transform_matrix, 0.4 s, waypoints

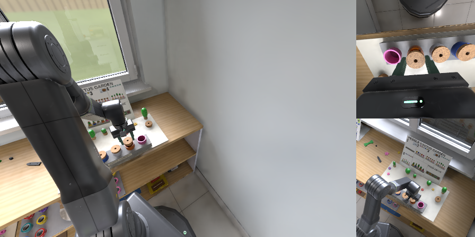R 377 -274 104, 0 0 -100, 37 93 0, 50. Base. Camera -121 -68 702, 43 -59 -69, -81 -59 0
matrix: -0.928 0.372 0.002 0.377 0.372 0.928 -0.002 -0.274 -0.003 -0.001 -1.000 0.104; gripper: 0.050
base: 0.000 0.000 0.000

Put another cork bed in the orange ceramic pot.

matrix: -0.928 0.372 0.003 0.377 0.372 0.928 -0.003 -0.275 -0.004 -0.002 -1.000 0.099; gripper: 0.040
